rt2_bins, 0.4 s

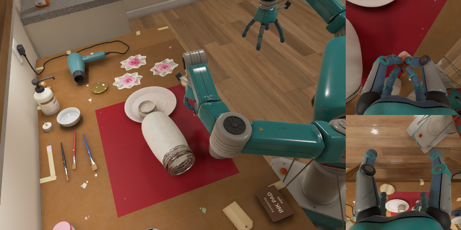R 392 -126 967, 0 0 -100, 0 100 0, 126, tips 0 -73 123, 72 0 123, 0 72 123, -72 0 123. L 545 190 829, 0 0 -100, 39 -92 0, 14, tips 0 13 121, 12 0 121, 0 -14 121, -13 0 121. Camera 245 872 1587, 36 -59 -72, -90 -42 -10

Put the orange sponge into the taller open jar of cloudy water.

0 128 128 128 128 128 128 0 128 128 128 128 128 128 128 128 128 128 128 128 83 168 166 128 127 132 255 128 129 129 131 128 130 128 125 130 126 128 130
